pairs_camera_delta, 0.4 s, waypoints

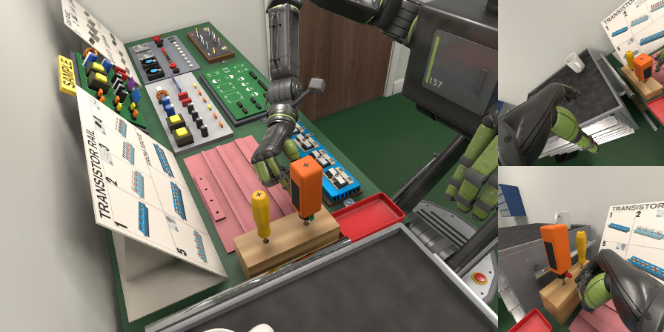R 81 46 707, 36 93 -7, -75 25 -62, 0, tips 22 44 80, 17 48 124, 6 44 74, -10 40 66, -22 39 60. L 273 8 406, 10 73 68, 87 -40 30, 96, tips 15 12 123, 21 -106 124, 4 -106 125, -13 -107 122, -28 -104 102. Base. Camera 1431, -10 -73 -68

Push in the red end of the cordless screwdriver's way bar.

R: position x=+3 y=+4 z=-3 rotation rx=+0.1 ry=-0.1 rz=+0.1 thumb thumb_x=+0 thumb_y=+0 thumb_z=+0 index index_x=+0 index_y=+0 index_z=+0 middle middle_x=+0 middle_y=+0 middle_z=+0 ring ring_x=+0 ring_y=+0 ring_z=+0 little little_x=+0 little_y=+0 little_z=+0 | L: position x=+0 y=+0 z=+0 rotation rx=-0.1 ry=+0.0 rz=+0.0 | base forward=+0 left=+1 turn_left=+0.0
